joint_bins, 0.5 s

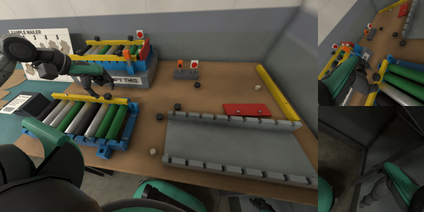R joints -49 12 11 125 19 -30 -3, 224 -289 603, 0 0 -100, 100 0 0, 96, tips 15 -12 123, 21 106 124, 4 106 125, -13 107 122, -28 104 102. L joints 139 123 -111 136 89 -77 -7, 348 372 962, 0 0 -100, -92 39 0, 29, tips 15 -16 124, 15 -77 126, 6 -43 75, -9 -40 66, -22 -39 60. Torso joints 207. Base. Head 24 42. Camera 147 34 1250, 56 30 -77, 40 -91 -7

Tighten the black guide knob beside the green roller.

128 128 128 128 128 128 128 255 128 128 128 128 128 128 128 128 128 128 128 128 128 128 128 125 132 126 130 123 132 132 77 128 128 128 128 128 128 128 128 128 128 128 128 128 128 128 128 128 128 128 128 128
